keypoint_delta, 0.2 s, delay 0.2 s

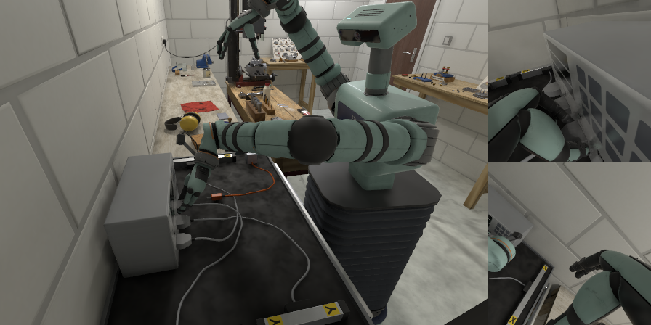R -13 103 752, 0 100 0, -100 0 -9, 81, tips 13 -10 103, 18 89 104, 3 89 105. L -159 421 492, -55 82 -13, -23 0 97, 15, tips 12 -19 105, 12 -57 106, 6 -38 53. Base. Camera 468, 0 51 86, 100 -1 0

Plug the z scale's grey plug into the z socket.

R499500499501500501501500501 L502501501504501485497501514t505462483i508539479m500500500 B500500500
